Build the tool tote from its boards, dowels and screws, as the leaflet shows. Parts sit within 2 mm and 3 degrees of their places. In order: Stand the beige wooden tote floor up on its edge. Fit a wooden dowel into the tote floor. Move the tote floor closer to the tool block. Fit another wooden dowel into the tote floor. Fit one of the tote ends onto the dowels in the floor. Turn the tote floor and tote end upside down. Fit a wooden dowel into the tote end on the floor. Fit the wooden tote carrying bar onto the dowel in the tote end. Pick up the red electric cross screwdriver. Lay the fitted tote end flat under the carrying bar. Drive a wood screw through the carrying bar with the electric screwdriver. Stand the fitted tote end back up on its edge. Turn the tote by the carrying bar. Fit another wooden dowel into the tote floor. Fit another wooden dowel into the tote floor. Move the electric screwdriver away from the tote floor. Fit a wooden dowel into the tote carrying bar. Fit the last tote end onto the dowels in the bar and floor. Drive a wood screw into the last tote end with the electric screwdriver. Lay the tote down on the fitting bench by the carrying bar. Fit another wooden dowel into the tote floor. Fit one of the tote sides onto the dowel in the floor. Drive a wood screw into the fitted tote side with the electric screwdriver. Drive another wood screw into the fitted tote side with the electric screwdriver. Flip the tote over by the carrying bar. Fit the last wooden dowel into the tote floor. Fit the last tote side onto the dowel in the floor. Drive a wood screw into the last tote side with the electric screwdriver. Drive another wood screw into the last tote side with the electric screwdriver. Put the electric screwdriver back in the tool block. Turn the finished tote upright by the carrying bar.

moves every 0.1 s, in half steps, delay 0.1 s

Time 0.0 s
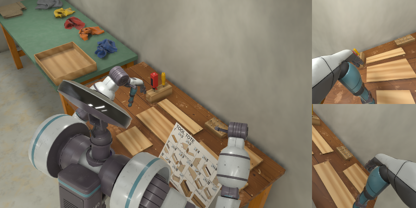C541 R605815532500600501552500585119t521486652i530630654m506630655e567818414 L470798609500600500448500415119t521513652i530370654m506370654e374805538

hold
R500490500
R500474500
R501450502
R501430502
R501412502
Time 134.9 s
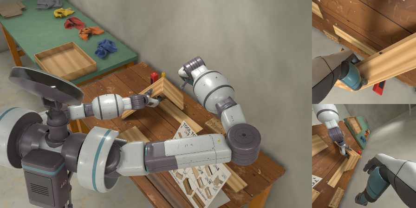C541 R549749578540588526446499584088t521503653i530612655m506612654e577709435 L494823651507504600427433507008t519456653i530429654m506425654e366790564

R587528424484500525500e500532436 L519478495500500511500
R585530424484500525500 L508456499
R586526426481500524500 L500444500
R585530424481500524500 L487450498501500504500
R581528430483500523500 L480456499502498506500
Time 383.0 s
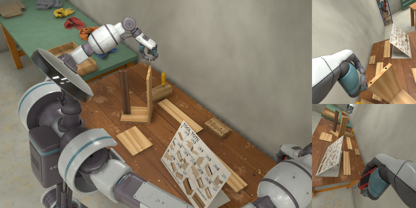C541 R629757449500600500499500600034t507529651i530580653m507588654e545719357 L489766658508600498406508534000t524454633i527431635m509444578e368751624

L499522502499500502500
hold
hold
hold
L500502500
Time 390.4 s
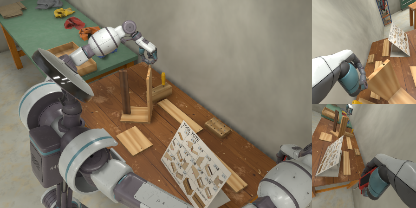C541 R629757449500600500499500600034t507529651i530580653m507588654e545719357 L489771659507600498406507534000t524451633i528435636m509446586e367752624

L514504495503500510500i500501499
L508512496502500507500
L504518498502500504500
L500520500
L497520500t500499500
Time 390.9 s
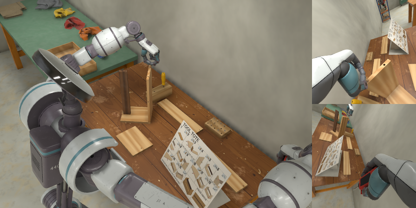C541 R629758449500600499499501600034t507529651i530580653m507588654e545719357 L491773658500600500406500534000t524452632i528435635m509446585e371752624

L497526500t502490495i503510494m500500501
L500528500t504481489i505519486m500499500
L502532501t505476485i504524481m500499497
L502536501i501521484m500500496
L500540503m500500496
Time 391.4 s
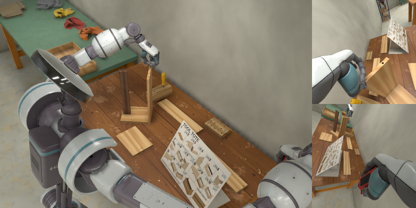C541 R629758448500600500499500600034t507529651i530580653m507588654e545719357 L491776658500600500406500534000t522449630i530437632m509445585e371753624

L499544504t507478486i505520485m500500497
L501550506i506520485m500499497
L501554506t507479486i506519485
L501556506t507479486
L501558506t507480487i506518486
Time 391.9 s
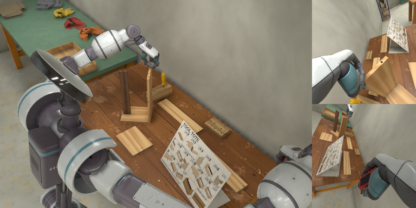C541 R628758448500600500499500600034t507529651i530580653m507588654e545719357 L491778657501600501406500534000t521450629i529437632m509444579e371754624

Li506518487
Lt506481488i506517488
hold
Lt506481489i506516489
Lt506481489
L501550506t506482489
L501552506i506515490
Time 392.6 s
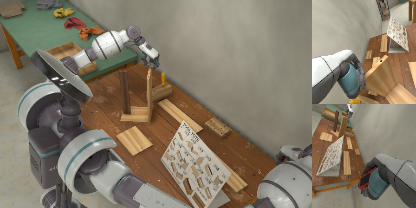C541 R629758447500600500499500600034t507529651i530580653m507588654e545719357 L491779657500600501406500534000t521451626i529437630m509444579e371755624

Lt506482490
L501552506
L501554506t505483491
Li506515491
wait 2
Li506514492
L502550504t505483491
L502524504t504489496i503509496m500500502e493500500
L502490504t502503503i501493504m500501508
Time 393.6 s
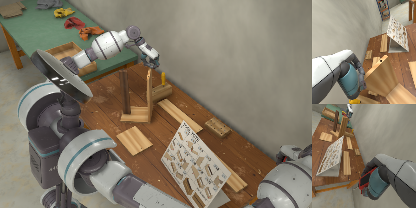C541 R628758447500600500499500600034t507529651i530580653m507588654e545719357 L491780657501600501406500534000t521451625i529437628m509444579e370755624

L502458504t501515506i499481507m500500508
L502430504t501517506i499479507m500501511
L497442498t500512505i499486505m500500507
L496478495t500503502i499497501m500501505
Lt501498501
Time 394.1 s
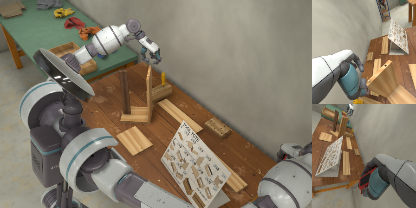C541 R629757449500600500499500600034t507529651i530580653m507588654e545719357 L491769658501600501406500534014t522466632i528417636m509446591e372750625

Li500503499
Lt501498501i500503500
Lt501498500
L500506500t500498500i499502500
L500510500t500498500
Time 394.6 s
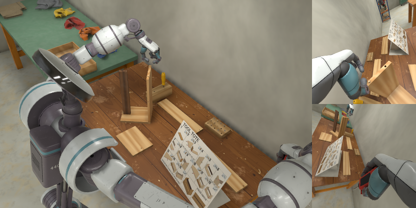C541 R629757449500600500499500600034t507529651i530580653m507588654e545719357 L491769658500600500406500534010t523464633i527420636m509446592e372750625

hold
L499510502i500501500
Lt500499500
hold
Lt501499500i500501500
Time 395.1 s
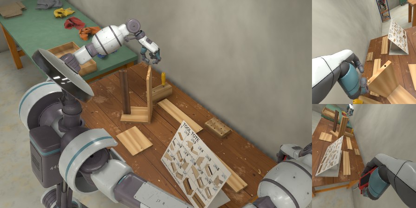C541 R629757449500600500499500600034t507529651i530580653m507588654e545719357 L491770658500600500406500534007t524462633i527422636m509446592e372750625

L505498496504500498500
L516490492510500497500
L530476483518502496500t500499500
L543464475528504493500
L554454468533504492500
